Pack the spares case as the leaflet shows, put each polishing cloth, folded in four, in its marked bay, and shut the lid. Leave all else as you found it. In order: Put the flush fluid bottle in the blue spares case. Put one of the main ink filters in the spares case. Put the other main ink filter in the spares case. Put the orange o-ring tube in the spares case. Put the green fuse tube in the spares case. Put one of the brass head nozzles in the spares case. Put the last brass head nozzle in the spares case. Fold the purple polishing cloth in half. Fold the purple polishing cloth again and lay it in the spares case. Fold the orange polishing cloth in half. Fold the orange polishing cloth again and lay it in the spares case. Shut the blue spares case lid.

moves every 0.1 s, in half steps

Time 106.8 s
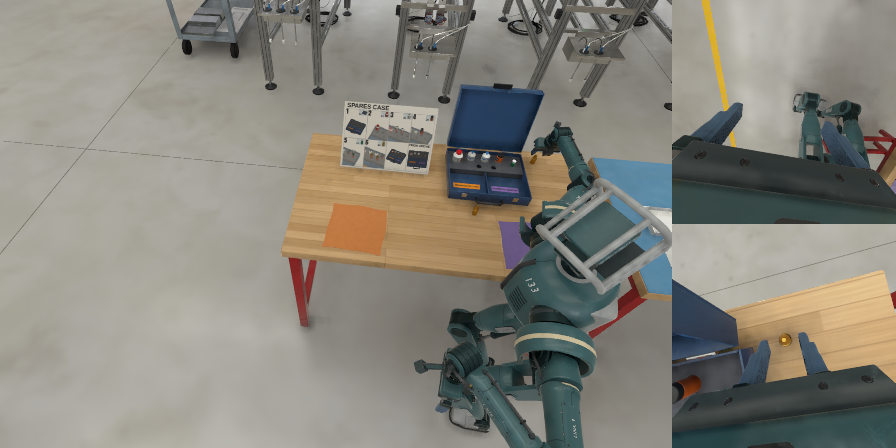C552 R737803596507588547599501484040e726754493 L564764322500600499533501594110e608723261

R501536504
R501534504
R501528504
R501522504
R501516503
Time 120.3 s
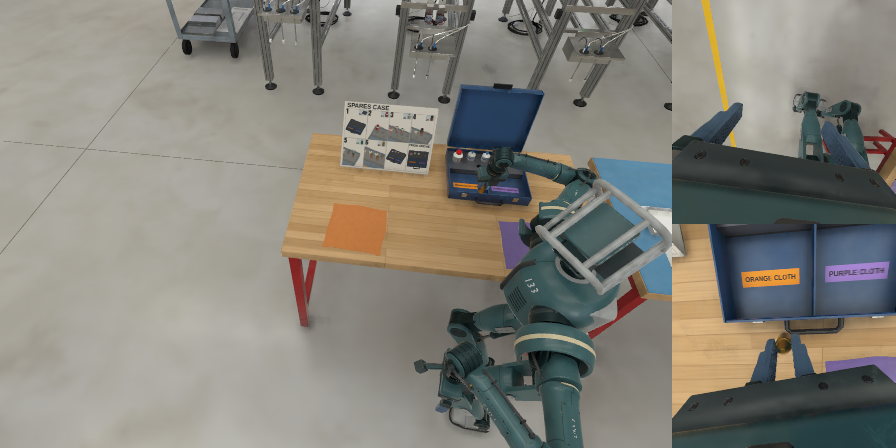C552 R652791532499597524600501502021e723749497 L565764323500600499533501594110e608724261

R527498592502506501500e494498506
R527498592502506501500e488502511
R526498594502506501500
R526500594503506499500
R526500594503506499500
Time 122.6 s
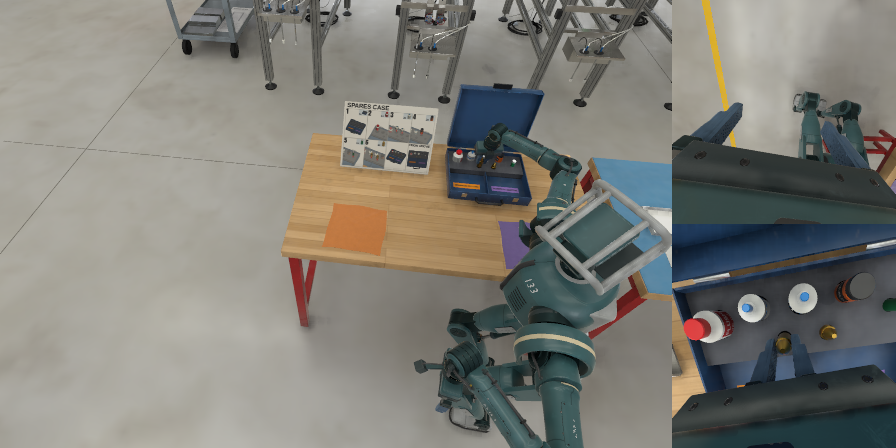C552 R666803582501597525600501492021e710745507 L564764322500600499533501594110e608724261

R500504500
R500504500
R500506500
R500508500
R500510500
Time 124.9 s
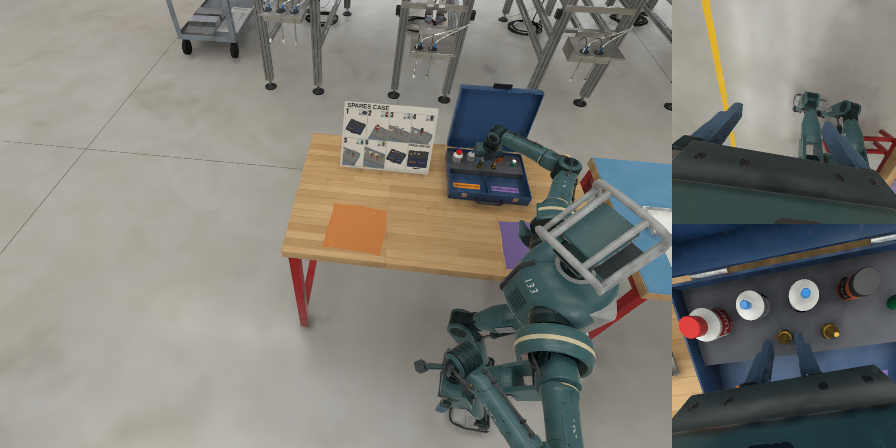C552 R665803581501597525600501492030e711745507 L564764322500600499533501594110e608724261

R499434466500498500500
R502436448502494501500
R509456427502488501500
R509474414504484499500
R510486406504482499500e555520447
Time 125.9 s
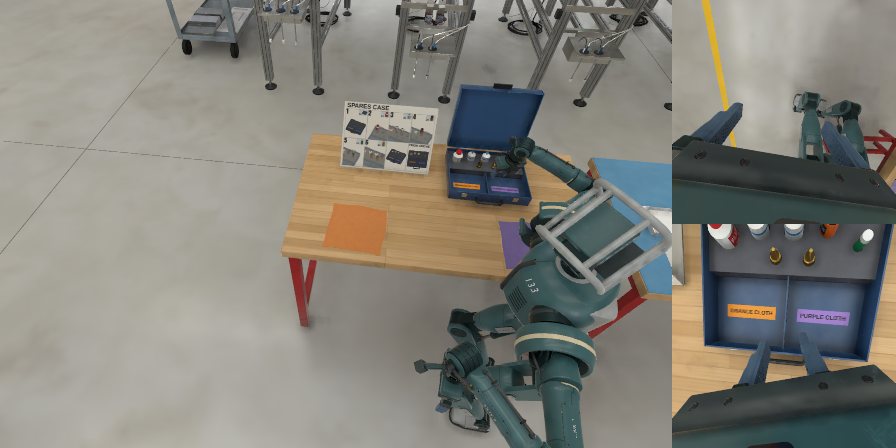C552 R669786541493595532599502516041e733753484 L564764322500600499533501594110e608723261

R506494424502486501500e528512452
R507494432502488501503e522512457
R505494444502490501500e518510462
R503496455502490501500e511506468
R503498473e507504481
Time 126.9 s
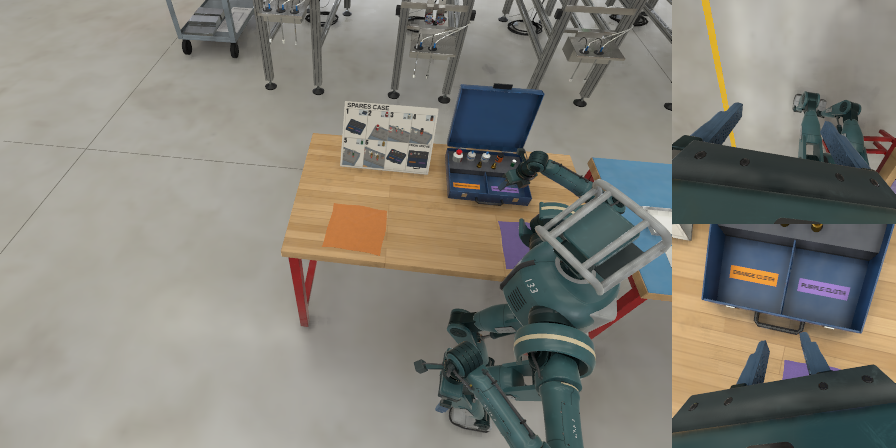C552 R671784523490594533596501527044e740756472 L564764322500600499533501594110e608724261

R491500501500498500500 B500501497
R488502504 B500501494
R483500505500498500500 B499501492
R479500505500496500500 B498501490
R475500506500494500500 B498502489
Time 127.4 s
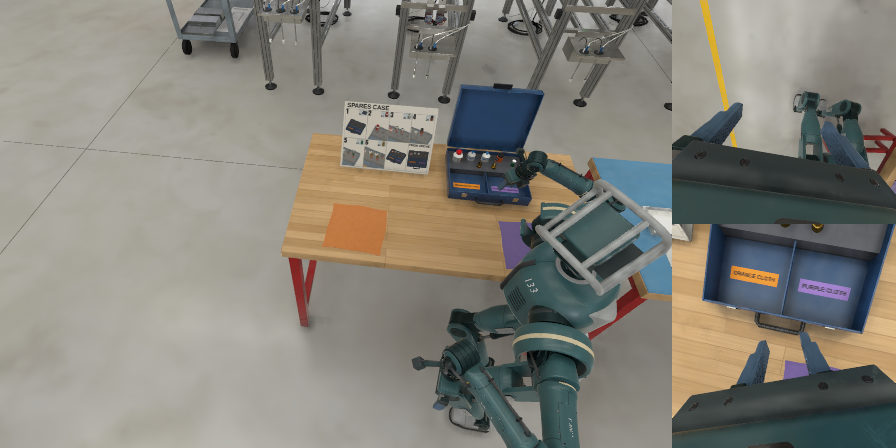C552 R670784524490594533596501527044e740755474 L563764324500600499535501594110e605724262

R470500506500494500500 B497503486
R463500508500494500500e483496534 B497503484
R461500509500492500500e480498538 B497503483
R458500511500492500500 B497503482
R454500509500492500500 B497503480
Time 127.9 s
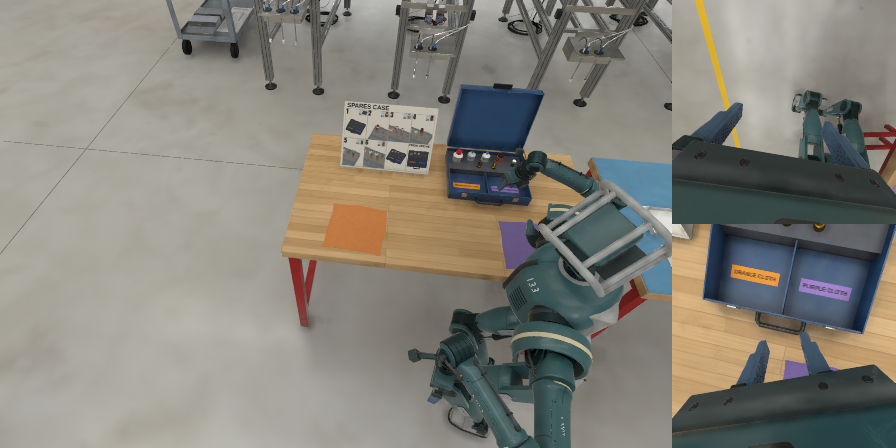C552 R670784523490594533596501528044e742753477 L561764328500600499541501591110e599723263

R452500509500492500500 B496503478
R452500510500490500500 B496503477
R451500512502490501500 B496504477
R447500511501490503500e468494544 B496504477
R445500510499490502500 B496504476
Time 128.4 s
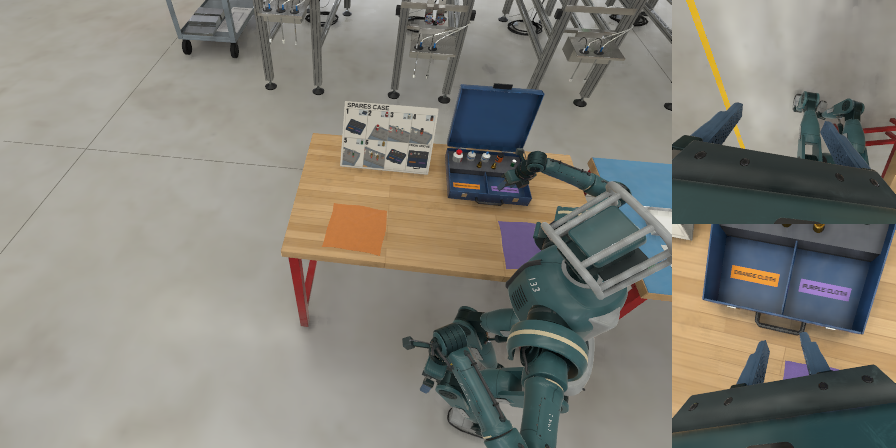C552 R670784523489594534596501528044e744749479 L558764334500600499548501588110e591723267

R447500513500490500500 B496504476
R447500513500490500500 B496504476
R447498511500490500500 B495504476
R450500510500490500500 B496504476
R452500510500492500500 B496504477
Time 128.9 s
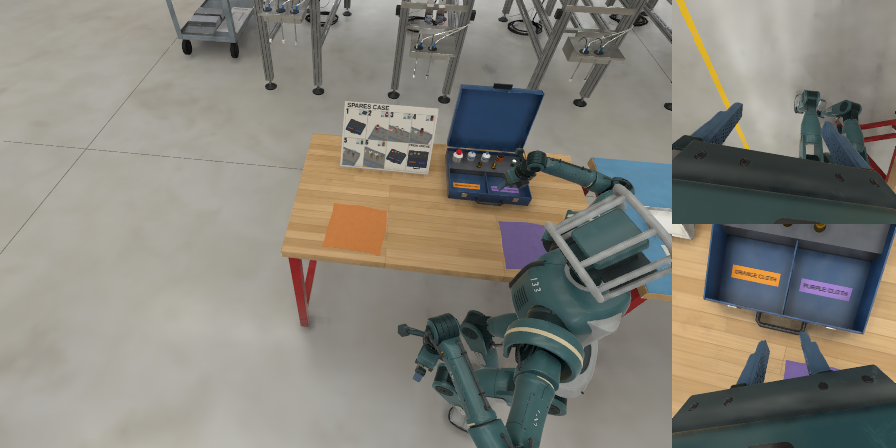C552 R670784523489594533596501528044e746745481 L556764341500600499556501583110e582723271

R452500510500492500500 B496503478
R454500511500492500500 B496503480
R459500509502492501500 B497503481
R461500507502492501500 B497503482
R466500507500492500500 B497503483
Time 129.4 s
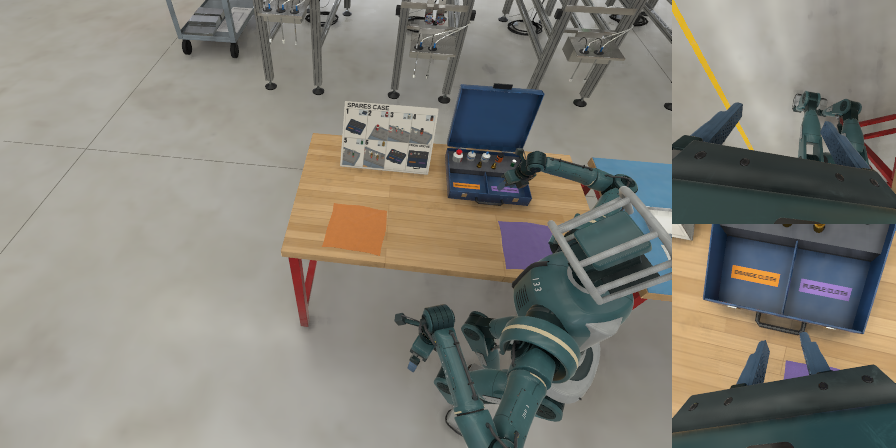C552 R670784523490594534596501528044e746742481 L554764347500600499562501578110e575723275

R469500508499494502500 B497502486
R472498507499496502500 B498502488
R476500506500496500500 B499502490
R482500504 B499502491
R489500502500498500500 B499501493
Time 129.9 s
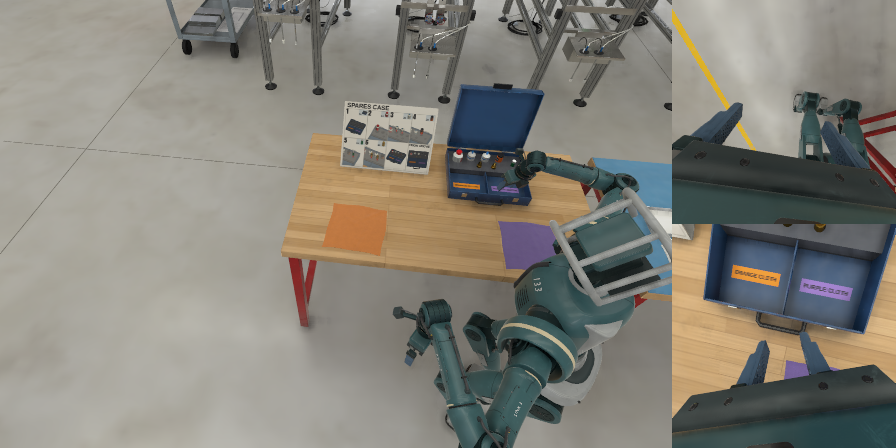C552 R670784523489594533596501528044e746741481 L553764351500600499565501576110e571723278

R493500502500498500500
B499500499
hold
B500500498
R498500499 B500500497
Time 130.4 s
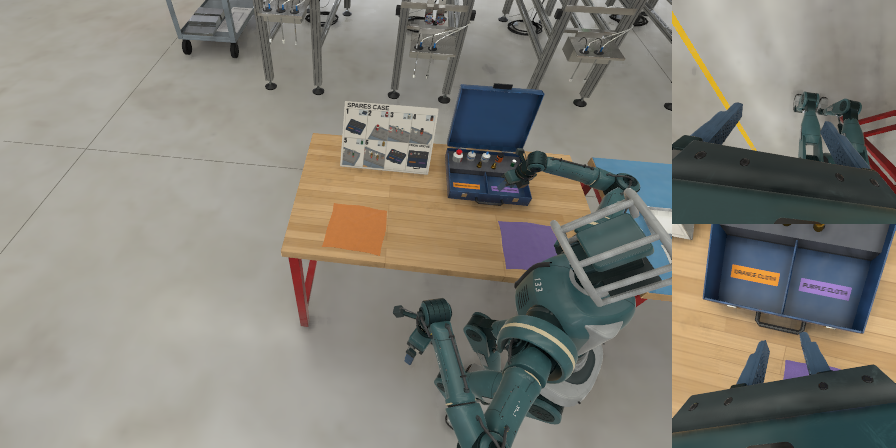C552 R670784523489594533596501528044e747741480 L553764351499600499566501575110e570723278

R494500500 B500500497
R492498499500498500500 B500500496
R489500500 B500499495
R485500501500498500500 B500499494
R485500501500496500500 B500499493
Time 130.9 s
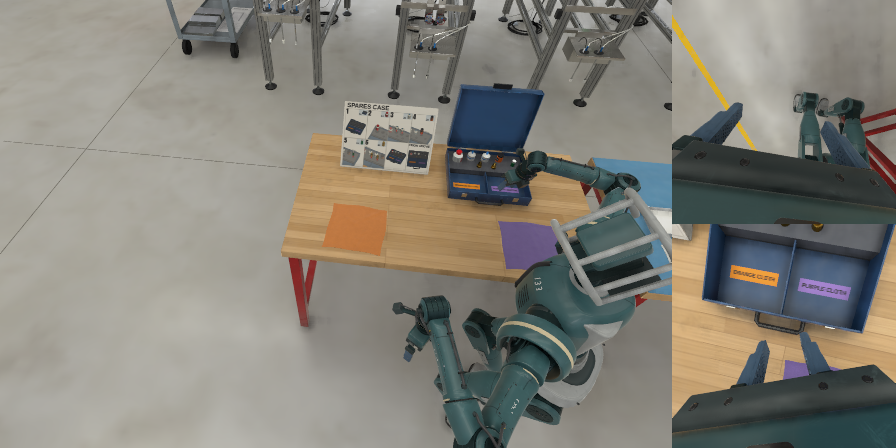C552 R670784523490594533596501527044e747740481 L553764354499600499567501574110e569724280

R483500500 B499500492
R479500499500496500500 B499500491
R477500498500496500500 B499499490
R477500500500496500500 B500499489
R474500501500496500500 B500499489
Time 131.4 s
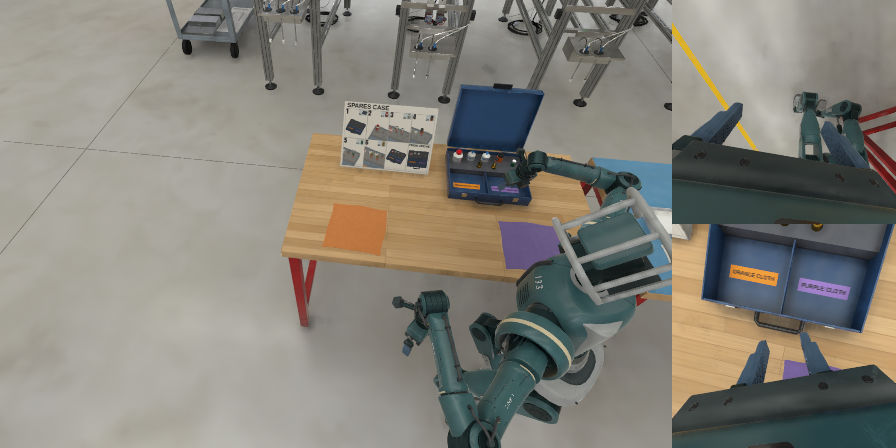C552 R671784523490594533596501527044e747739481 L553764358499600499570501572110e566723284

R472500501500494500500 B500499488
R468500499500494500500 B499499487
R468500499500494500500 B499499486
R466500499502494501500 B499499485
R466500501500494500500 B500499484
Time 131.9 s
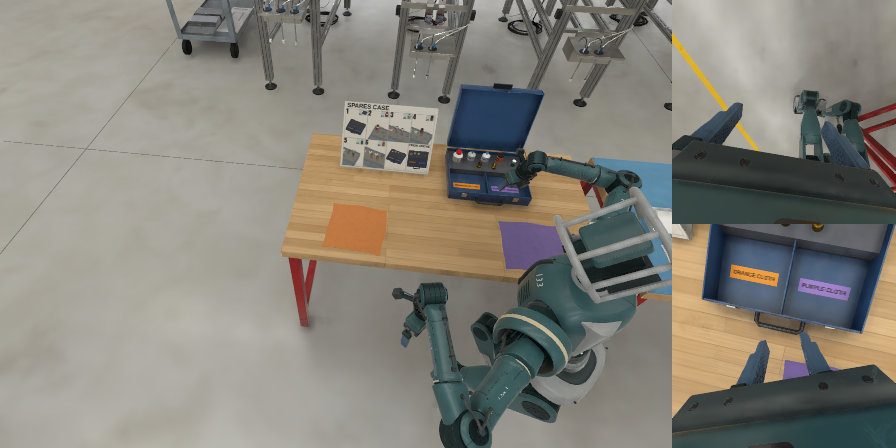C552 R670784523490594534596501528044e748738482 L553764364499600499573501568110e563723289

R464500500500494500500e475488517 B500499484
R462500499500494500500e475486517 B499498483
R460498499499494502500 B499498482
R460500499499492502500 B499499482
R456500499500492500500 B499499481
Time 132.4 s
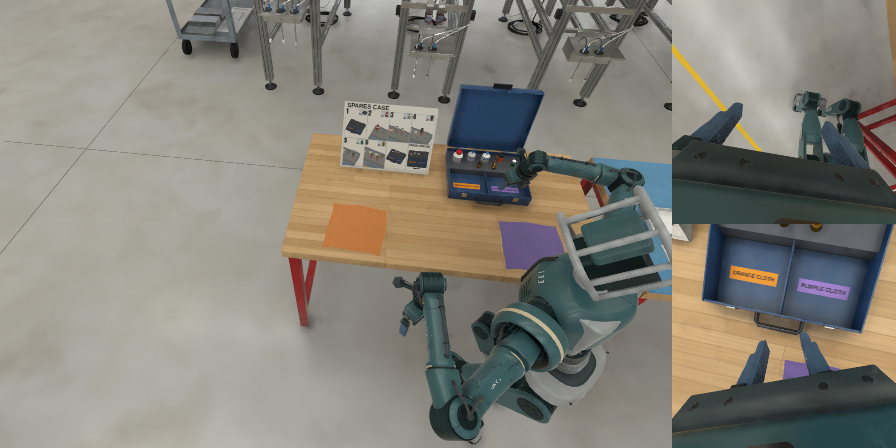C552 R671784523489594533596501527044e748736482 L554764371499600499578501563110e558723296

R454500498500492500500 B499498480
R454500498500492500500 B499498479
R453502500500492500500 B499498479
R451500500500490500500 B499499479
R451498500502490501500 B499499478
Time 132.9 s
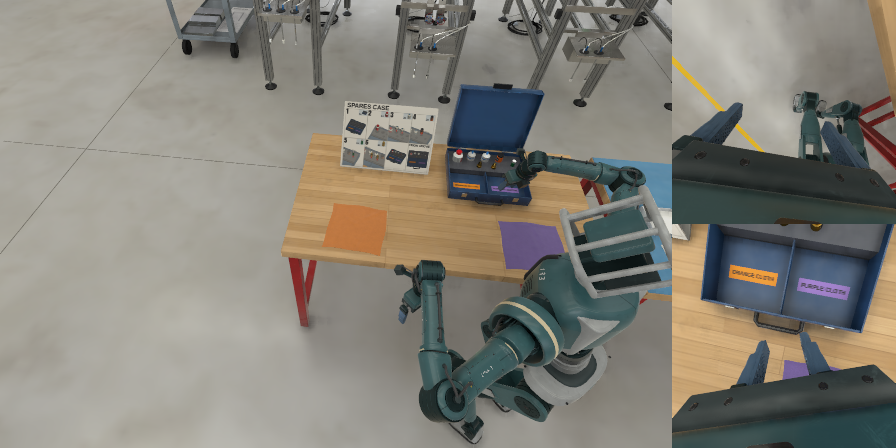C552 R671784523490594533596501527044e748734482 L555764379499600499582501558110e554723305

R449498499502492501500 B499498477
R449500499500492500500 B499498477
R447502500500490500500 B499498477
R447500500500490500500e457490519 B499498476
R446500498500490500500e460488518 B499498476
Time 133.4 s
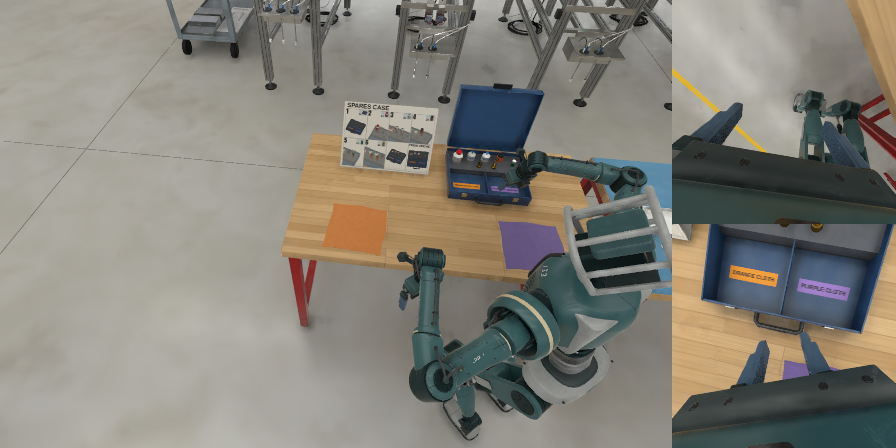C552 R671784523490594534596501527044e748732481 L557764390499600499587501550110e550723316

R445498500500490500500 B499498476
R443500499500490500500 B499498475
R445502500499490502500 B499498475
R445500500499490502500 B499498475
R443498499500490500500 B499498475
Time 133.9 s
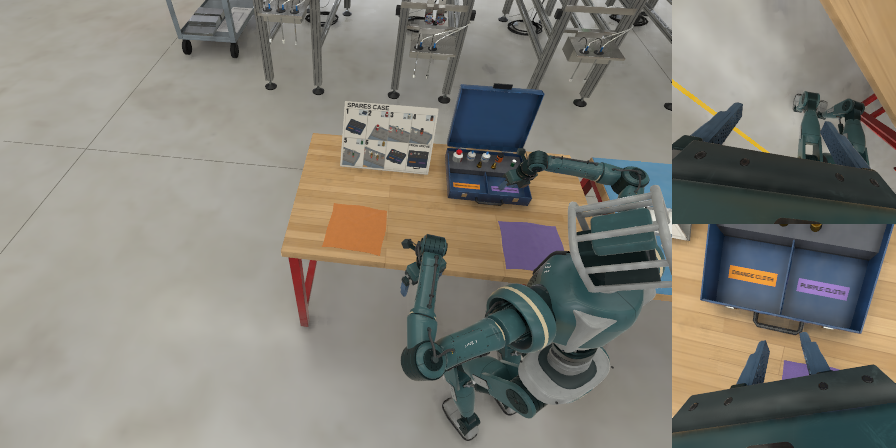C552 R671784524489594533596501527044e748731479 L561764401499600499591501541110e547723327

R441500498500490500500 B499498474
R443500499500490500500 B498498474
R443500499502490501500e455492514 B498498474
R441500498502490501500 B499498474
R441500498500490500500 B499498474
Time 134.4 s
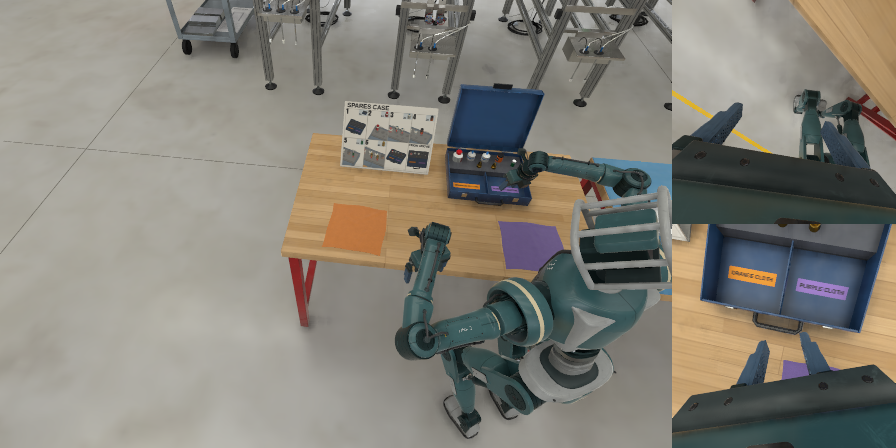C552 R671784523490594534596501527044e747730476 L565764411499600499595501532110e544723339

R443500499500490500500 B499498475
R443500499500490500500 B499498475
R443500499500490500500 B499498474
R443500499500490500500 B499498474
R445498500502490501500 B499498475
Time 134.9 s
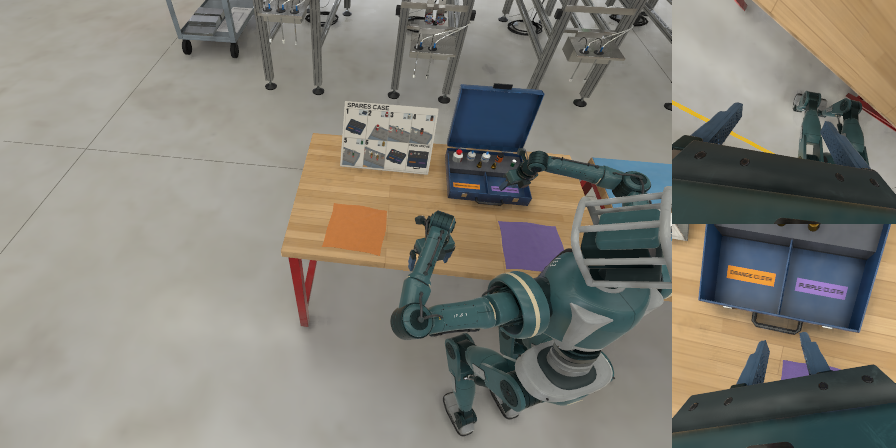C552 R672784523490594533596501526044e745731472 L571764421499600499597501523110e543723352

R443500499502490501500e455494507 B499498475
R443500499500490500500 B499498475
R445498500499490502500 B499498476
R447500500499490502500 B499498476
R447502500500490500500 B499499476
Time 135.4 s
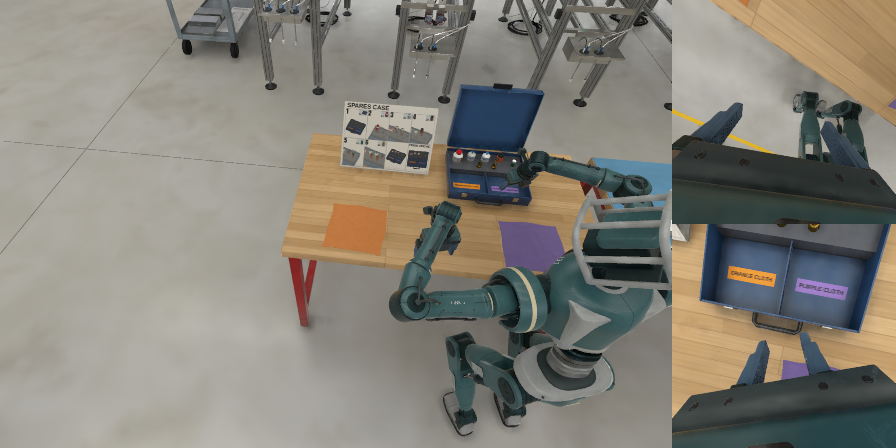C552 R672784523490594533596501527044e744731468 L577764430499600500599501514110e543723364

R447500500500492500500 B499499476
R448500498500492500500 B498498477
R449500499500490500500 B498498478
R453500500500490500500 B499498478
R451500500502492501500e461496503 B500498478
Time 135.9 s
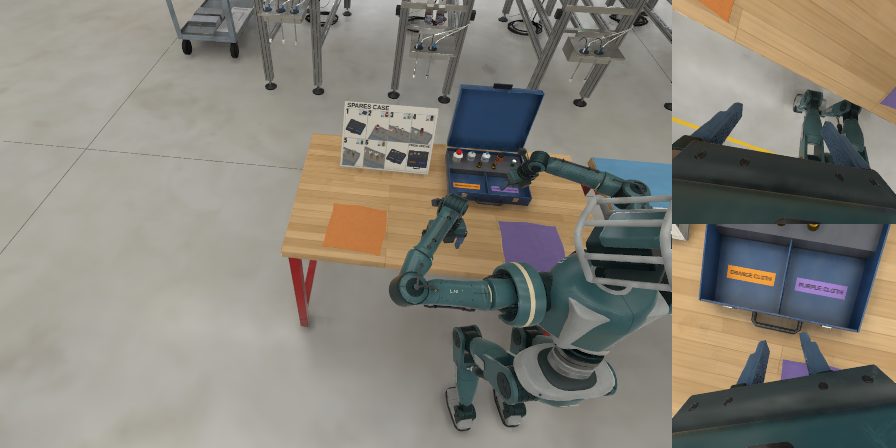C552 R672784523490594533596501527044e741732463 L584764438499600500600501506110e544723374

R451500500502492501500e461494503 B499498479
R456498499500492500500 B499499480
R456500499500492500500 B499499480
R458502500500492500500 B499499481
R460500500500492500500 B499498481
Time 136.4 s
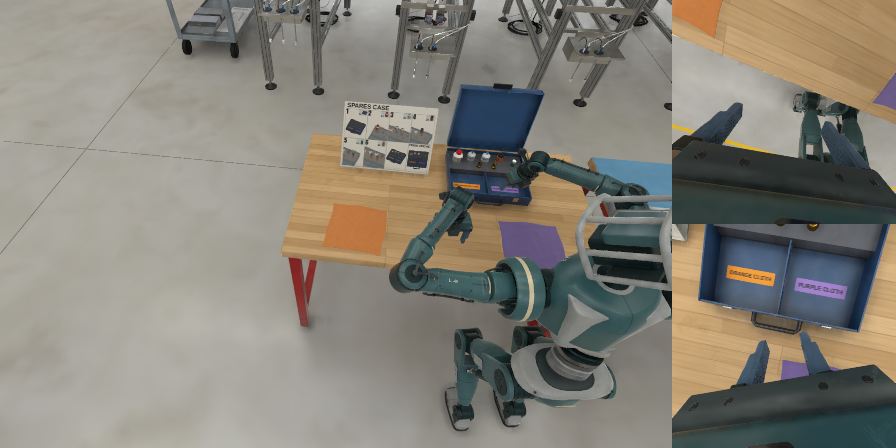C552 R672784523490594533596501526044e738732459 L590764445499600500600501498110e545723384

R460498500502494501500 B499498482
R461500501502494501500 B499498483
R462500499500494500500 B500499484
R464500500500494500500 B500499484
R466500501500494500500 B499499485
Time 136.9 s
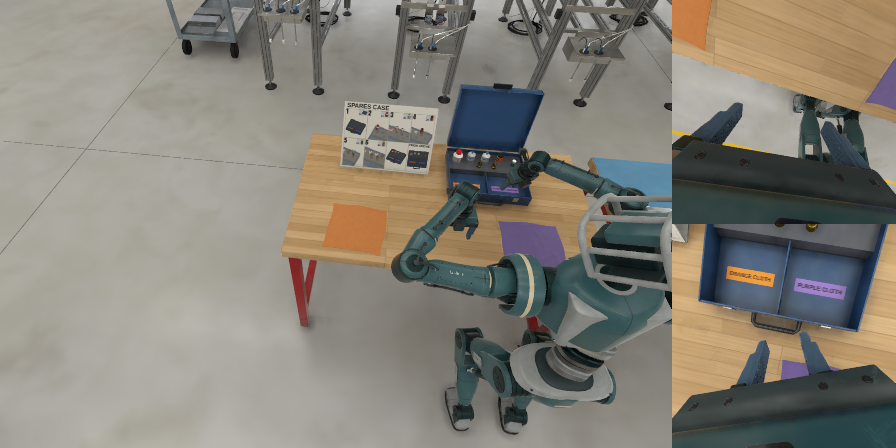C552 R672784523490594534597501526044e735733455 L595764450499600500600501492110e547723392

R470500500500494500500 B499499486
R471498498500494500500 B499499487
R472500501500494500500 B500499487
R474502501 B500499488
R477500500500496500500 B500499489
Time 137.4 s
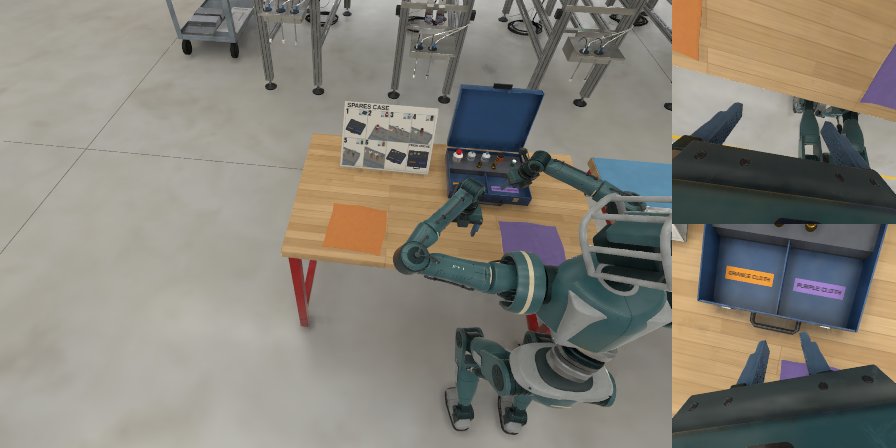C552 R673784524490594533597501526044e732733452 L600764453499600500599501487110e549723398

R477500500500496500500 B499499491
R479500499502496501500 B499499491
R483500500 B499500492
R485500501500498500500 B500500493
R485500501 B500500494
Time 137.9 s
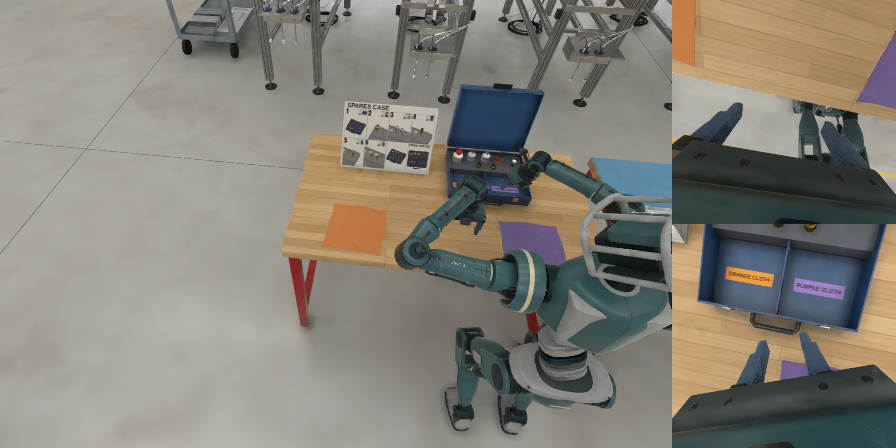C552 R673784523490594534597501526044e730734449 L603764455499600500599501484110e550723402

R487500500500498500500 B500499495
R492500499500498500500 B500499496
R494500500500498500500 B500500497
R496500501 B500500497
R496500501
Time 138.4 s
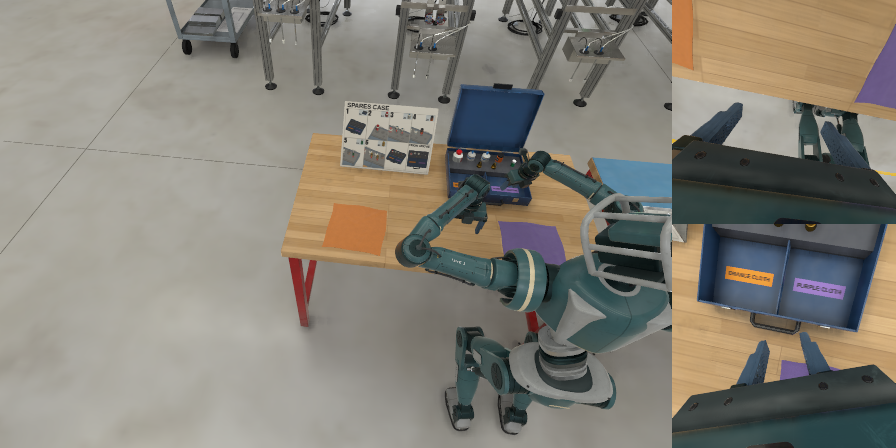C552 R673784523490594533597501526044e729734448 L604764457499600500598501482110e551723404

hold
hold
hold
R507502492498496499500
R514506484499490497500
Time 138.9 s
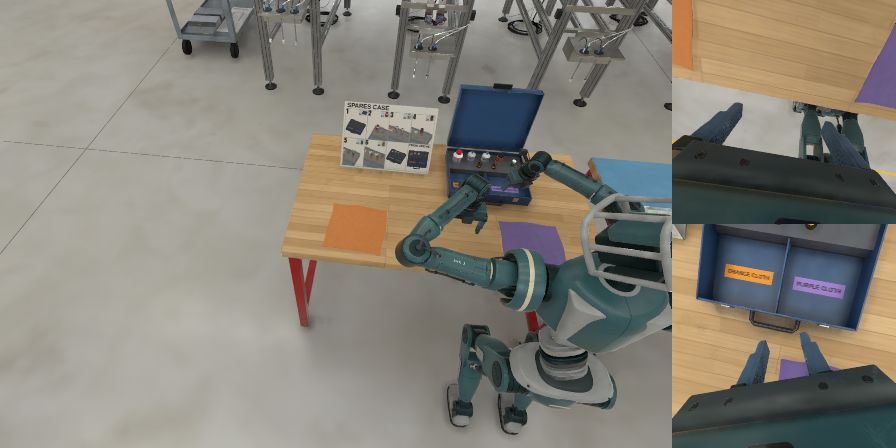C552 R674784522490594533596501528044e730734448 L605764457499600500598501482110e551723404

R522510474497484497500
R529514466496478494500
R536516458494474494500
R541518451492470493500
R542518447492468493500
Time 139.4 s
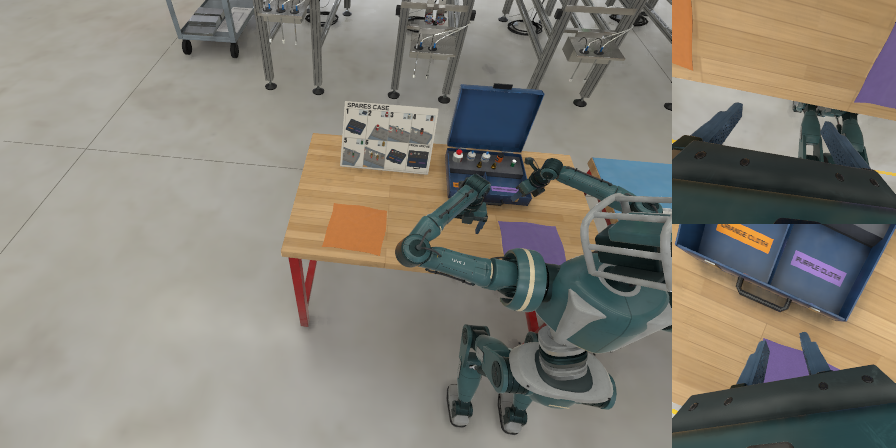C552 R681788513489596527589498546044e745736449 L605764457499600500598501482110e551724404

R542518447492468493500
R544520448492468493500e559502489
R544520448493468491500
R544520448493468491500
R545520446492468493500
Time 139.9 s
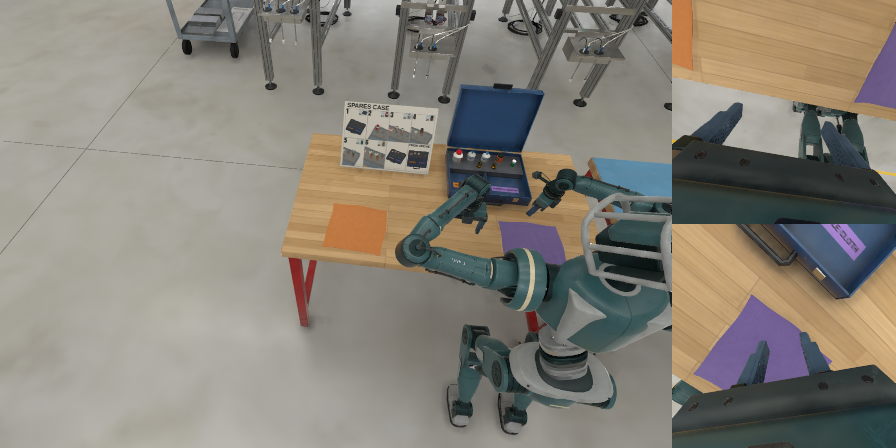C552 R693793498489598518571495570044e761737445 L605764457499600500598501482110e551724404

R545518446492468493500
R545518446493468491500
R544518448493468491500
R546520448492468493500
R546518448492468493500e542500477
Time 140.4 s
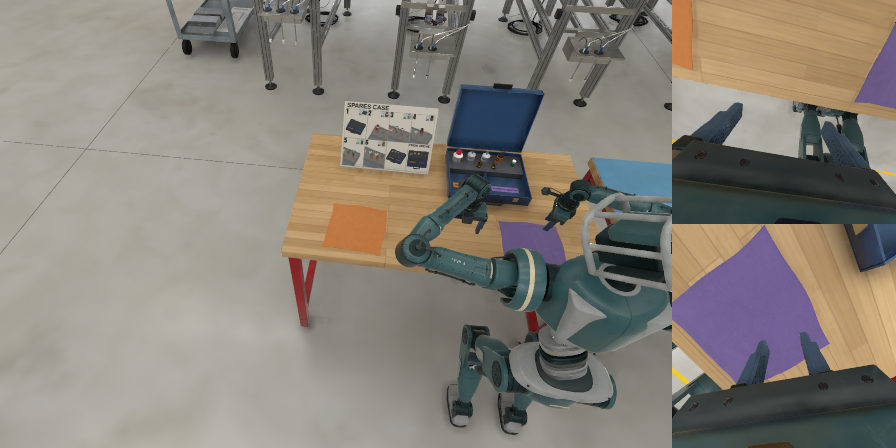C552 R705798484492599509546496589044e775739440 L605764457499600500598501482110e551724404

R543518450493470491500e537498479
R539514455494472494500e533502480
R536514460494474494500e531502479
R532514465494478494500e525502483
R527510471496482494500e520500486
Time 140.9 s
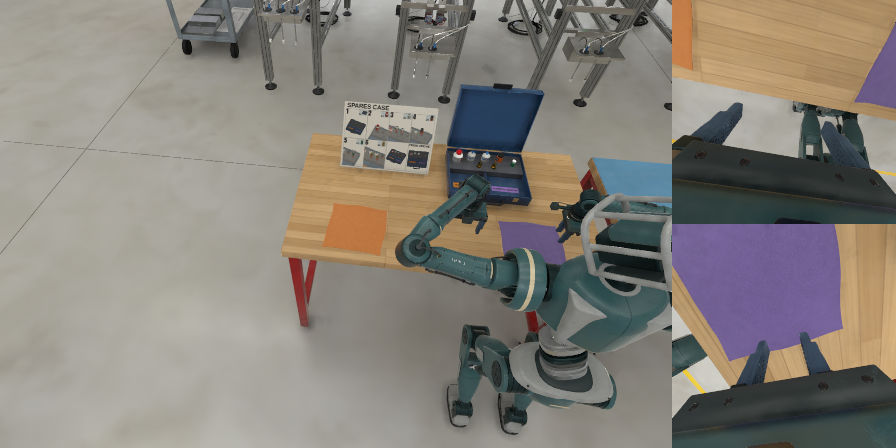C552 R715802472497600502522499597044e783739435 L605764457499600500598501482110e551724404

R521508476497486497500
R517508481497488497500
hold
R503502497
R500500500
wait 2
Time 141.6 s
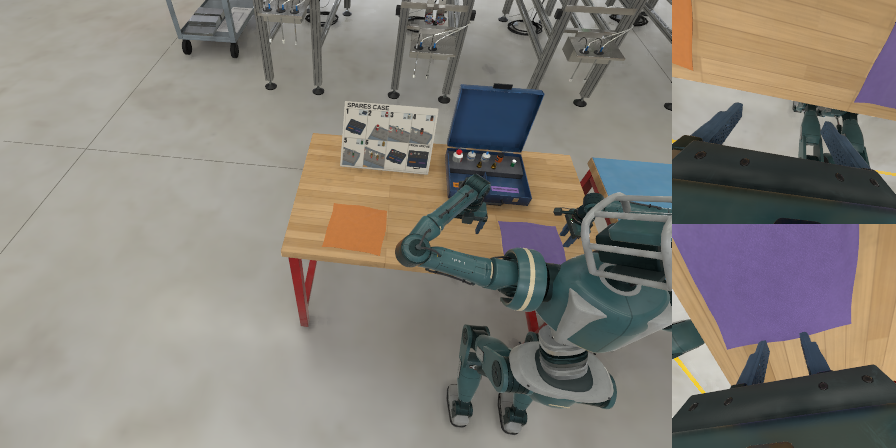C552 R719804468499600500514500599044e786739433 L605764457499600500598501482110e551724404

L500502500
L501504503499502497500
L502510505500504494500e497518501
L504516508500504489500e496530501
L507520511500506487500
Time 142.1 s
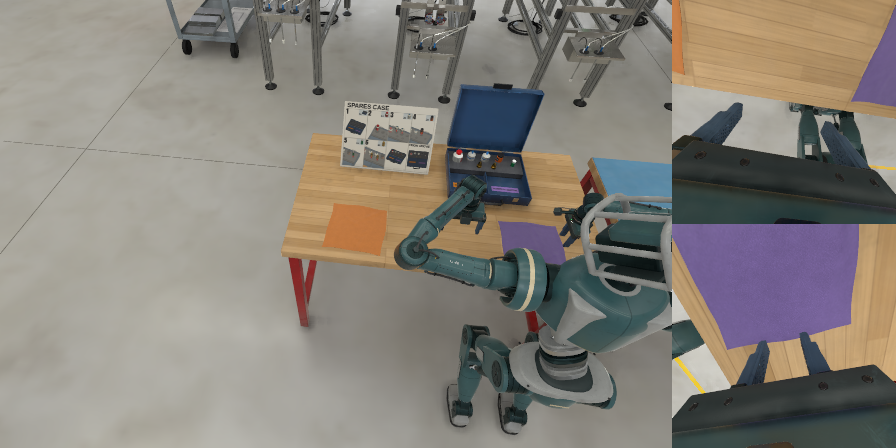C552 R719804468499600500514500599044e786740433 L605766458505600499598495480110e550727404

L510526514498508487500
L517530519499512485500e498548516
L524534521498516480500e502556520
L534538523499520478500
L544542524500524481500e510562538
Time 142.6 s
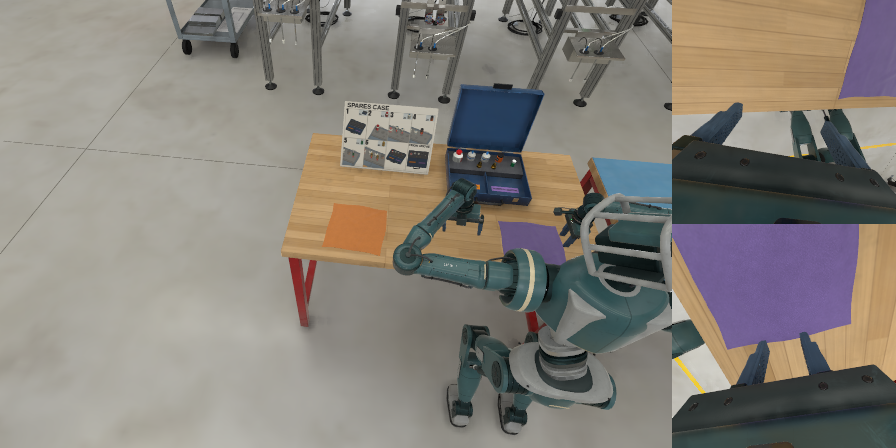C552 R719804468499600500514500599044e786740433 L612775463521598496592479466110e550743410

L555542526502528482500e516544540
L565540527502532482500e521544548
L576542525502538482500e532552560
L585536524505542485500e539544569
L593534520508544490500e546534574
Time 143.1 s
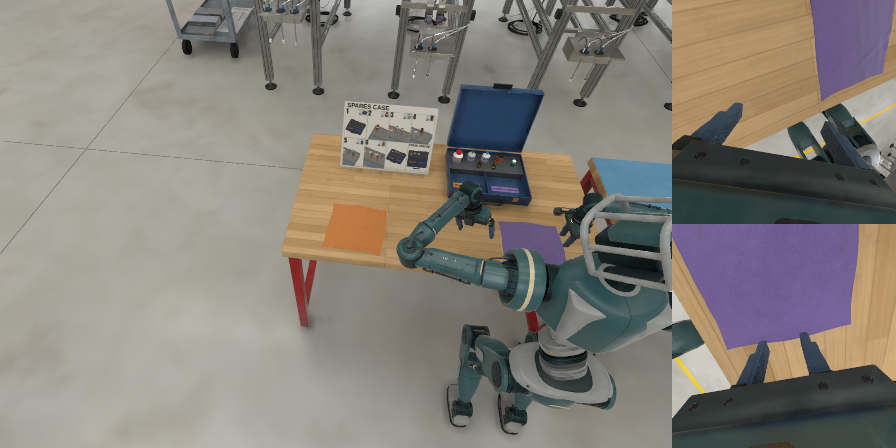C552 R719804468499600500514500599044e786740433 L632786470533594489571468437110e558756424

L596530517510546495500e553524578
L595526513511548498500e559512578
L590524509513550500500e562500575
L585522507513550505500e564488571
L577520504516548508500e566478566
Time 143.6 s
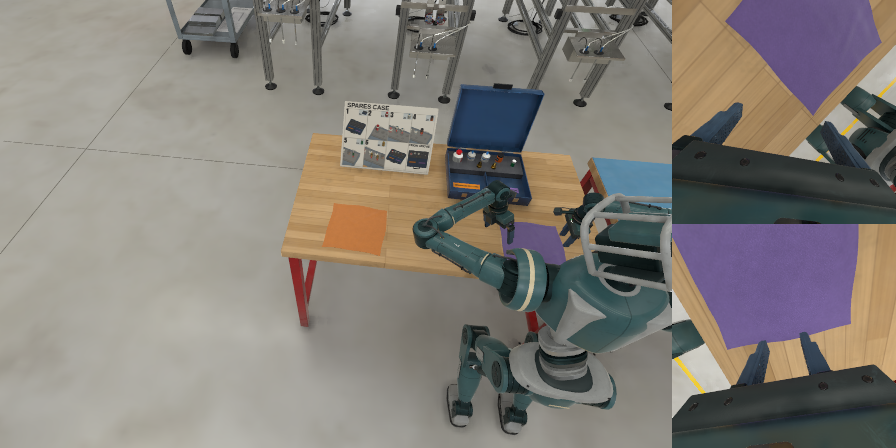C552 R719804468499600500514500599044e786740433 L655792473527595486539475411110e574758445

L567518503518546510500e564472559
L556516503517544512500e560466551
L547516504516540514500e558462546
L538514507516534514500e552460538
L527510507516530514500e548466528
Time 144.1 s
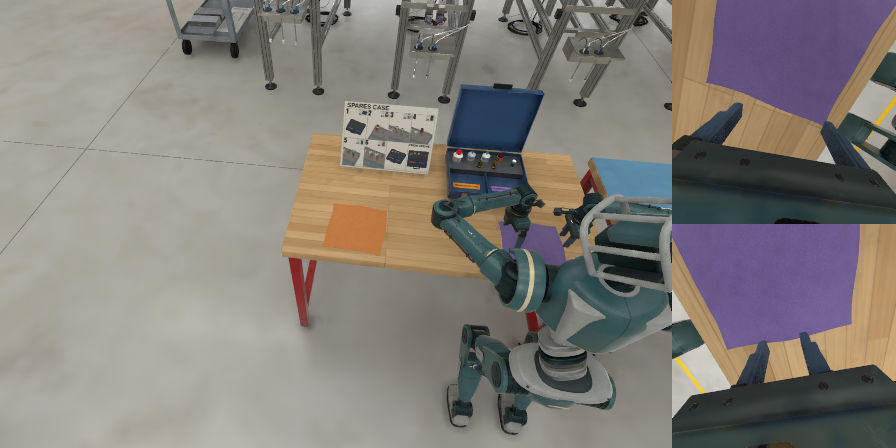C552 R719804468499600500514500599044e786740433 L671797473509599494501494400110e590749459

L521506507514526514500e543468522
L514508507511520512500e532472518
Re500504500 L508508507507514509500e524480511
L505502504504510506500e513486507
Re500492500 L504498501
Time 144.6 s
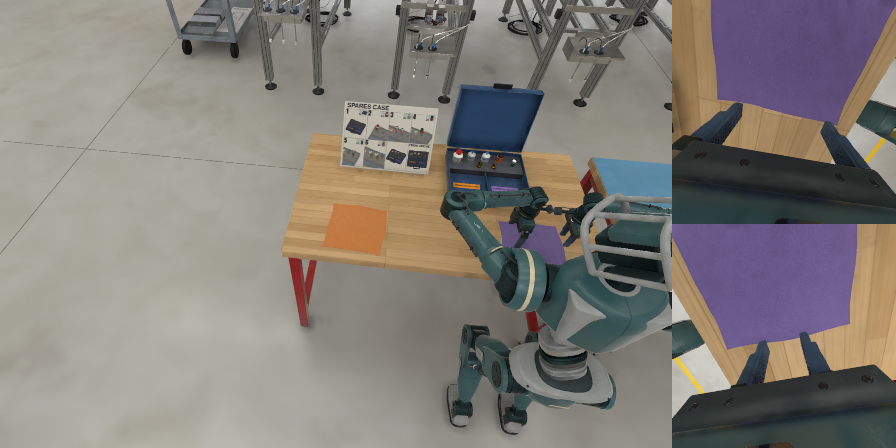C552 R719804468499600500514500599044e786740433 L674799474500600501486501401110e598742463

L502502501502502501500
hold
hold
hold
R500506500 L498506499498500499460
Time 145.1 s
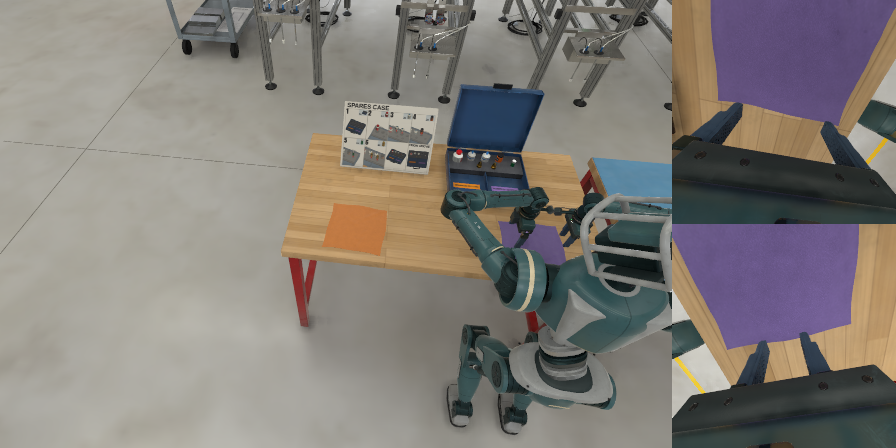C552 R719804468499600500514500599044e786739433 L675799474500600502486502401109e598742463

R500512500 L498514499498500499460
R500520500 L500522500500500500460
R500524500 L502528501500500500460
R501528498 L502532501500500500460
R500530500 L500532500500500500466
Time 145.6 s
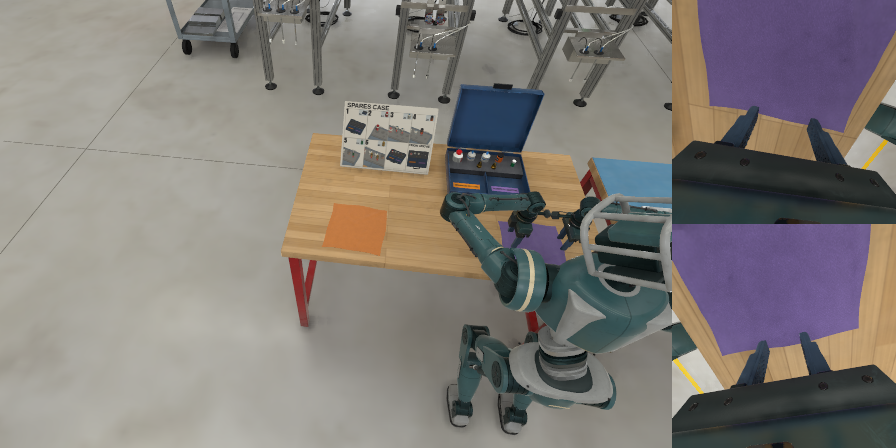C552 R719810468499600500514500599044e786742433 L675805474500600501486501401064e598745463

R500530500 L500532500
R500530500498498499500 L500530500
R500526500 L500528500
R498520499 L498522499
R498516499 L498518499
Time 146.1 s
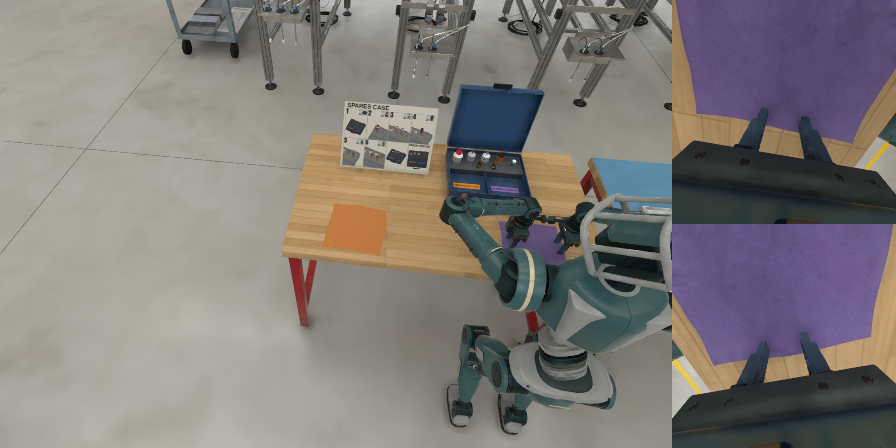C552 R719817468499600499513501599044e785746433 L674812474500600501486501401044e598749463

R500512500 L500514500
R500508500 L500510500
R500506500 L500506500
R500504500 L500504500
R500504500 L500504500
hold
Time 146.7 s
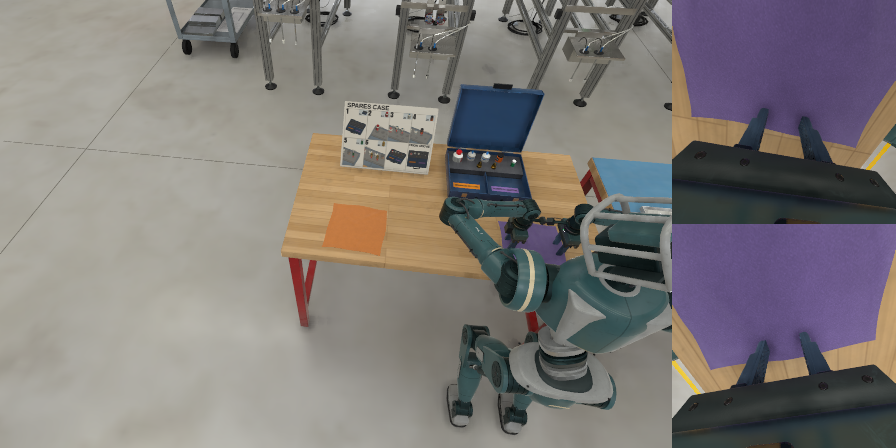C552 R719818468499600499513501599044e785747433 L675814474500600501486501401044e599750463

hold
R500504500499500502495 L500504500497498501495
hold
L500504500500500500500
hold
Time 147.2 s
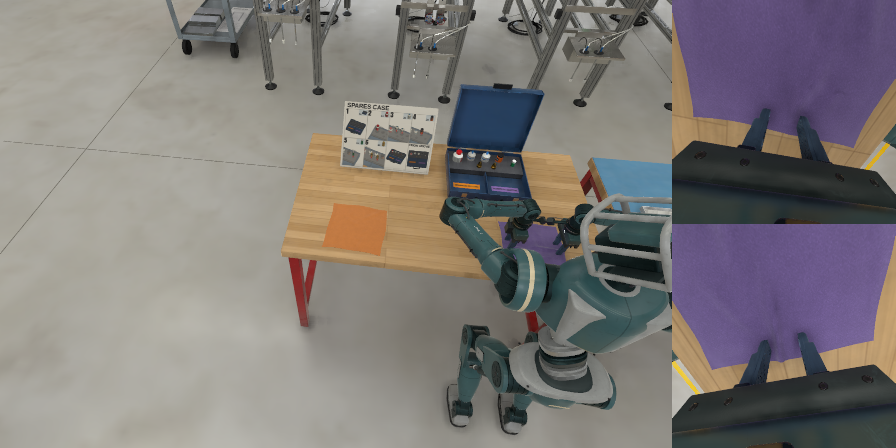C552 R719818468499600499513501599039e785747433 L675814474500600501486501401039e599750463

R500504500500500500495 L498504499500500500495
hold
hold
L500504500
R500504500498500499495 L500504500498500499495
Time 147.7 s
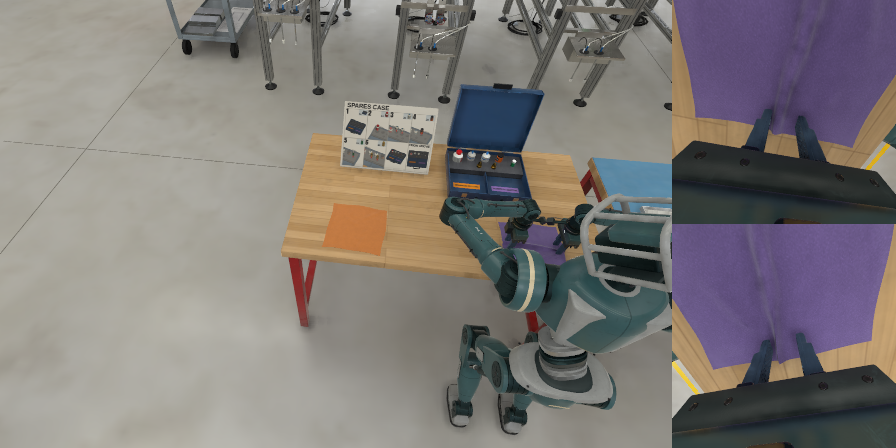C552 R719818468499600499513501599030e785747433 L675814474500600501486501401030e599750463

hold
hold
R501504498500500500500 L498504499499500502500
R501504498500500500495 L498504499499500502495
hold
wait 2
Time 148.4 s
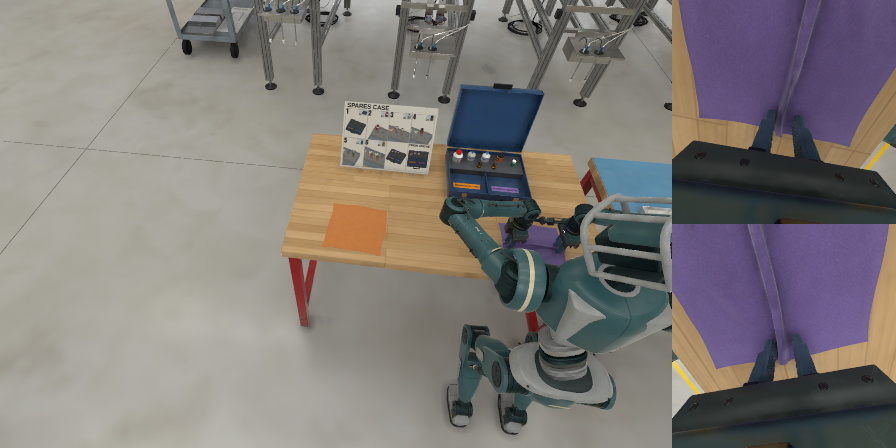C552 R719818468499600499513501599024e785747433 L674814474500600501486501401024e599750463

R500504500500500500495 L500504500500500500495
hold
hold
hold
R500504500500500500495 L500504500498500499495
